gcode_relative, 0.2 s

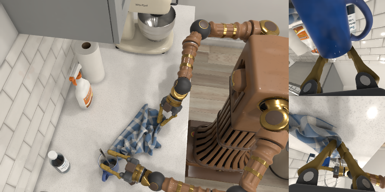R 475 213 44, 32 45 -83, -82 58 -1, 4. L 670 440 107, 96 -27 -1, 27 96 1, 44. Camera 487 723 1118, 7 -51 -86, -99 -14 0

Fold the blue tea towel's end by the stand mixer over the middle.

T1 G91 G1 X-5.2 Y-19.1 Z4.5 A-1.1 B0.9 C-1.9 S5.9
T2 G91 G1 X0.0 Y0.0 Z0.0 A0.0 B0.0 C0.0 S46.2
